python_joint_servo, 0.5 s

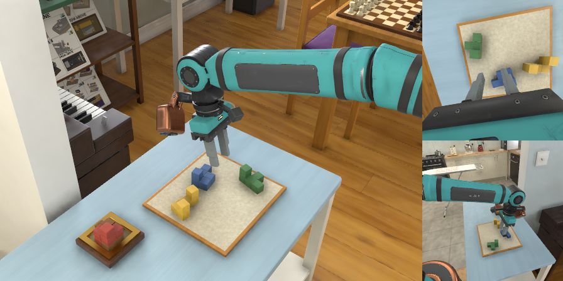R joints 1 8 99 1 88 -1, 667 -4 88, -26 2 -97, -1 100 2, 37. Camera 240 717 808, 41 -66 -63, -84 -55 2
arm.servo_j([0.012, 0.131, 1.736, 0.015, 1.530, -0.022])
arm.gripper.move(0.037)

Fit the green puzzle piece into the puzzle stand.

arm.servo_j([0.114, 0.206, 1.697, 0.082, 1.751, 0.159])
